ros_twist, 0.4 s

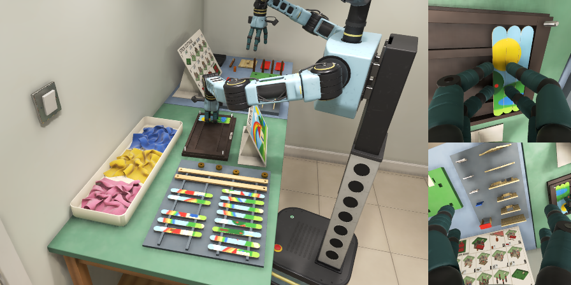R 495 -254 320, 0 0 -100, 0 100 0, 112, tips 19 -66 131, 19 66 131, -19 66 131, -19 -66 131. L 563 56 39, 10 -25 -96, 34 -90 27, 15, tips 19 16 131, 19 -15 131, -19 -15 131, -19 15 131. Base. Camera -69 1231 798, 39 -74 -56, -88 -48 2

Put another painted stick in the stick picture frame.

right_twist: {linear: {x: 0.000, y: 0.000, z: 0.000}, angular: {x: 0.00, y: 0.00, z: 0.00}}
right_gripper: {position: 0.112}
right_thumb: {thumb_x: 0.000, thumb_y: 0.000, thumb_z: 0.000}
right_index: {index_x: 0.000, index_y: 0.000, index_z: 0.000}
right_middle: {middle_x: 0.000, middle_y: 0.000, middle_z: 0.000}
right_ring: {ring_x: 0.000, ring_y: 0.000, ring_z: 0.000}
left_twist: {linear: {x: 0.000, y: 0.000, z: 0.013}, angular: {x: 0.00, y: 0.00, z: 0.00}}
left_gripper: {position: 0.015}
left_thumb: {thumb_x: 0.000, thumb_y: 0.000, thumb_z: 0.000}
left_index: {index_x: 0.000, index_y: 0.000, index_z: 0.000}
left_middle: {middle_x: 0.000, middle_y: 0.000, middle_z: 0.000}
left_ring: {ring_x: 0.000, ring_y: 0.000, ring_z: 0.000}
cmd_vel: {linear: {x: 0.000, y: 0.000}, angular: {z: 0.000}}
